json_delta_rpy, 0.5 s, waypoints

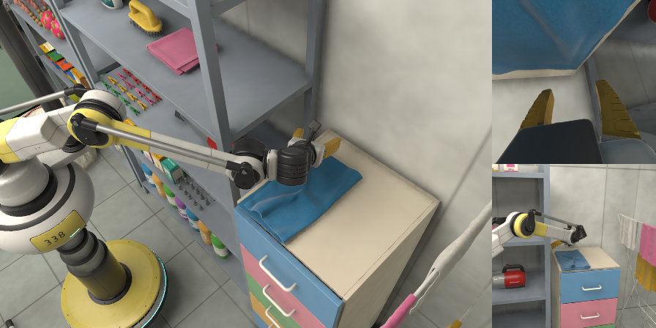R 541 696 1087, -35 78 -52, -91 -41 0, 85. Camera 1016 84 1927, -51 37 -78, 67 74 -8

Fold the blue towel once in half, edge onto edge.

{"arm": {"position": {"x": 6.3, "y": -9.3, "z": 12.3}, "rotation": {"roll": -1.7, "pitch": -0.7, "yaw": -1.0}, "grip": 0.80}}
